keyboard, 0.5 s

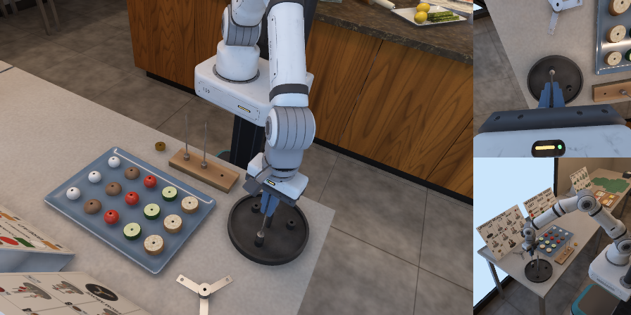R 124 559 423, 0 100 0, -82 0 57, 4. Base. Camera 708, 7 70 71, 99 -10 0

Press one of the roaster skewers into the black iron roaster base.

> d1 f3 w1 x3
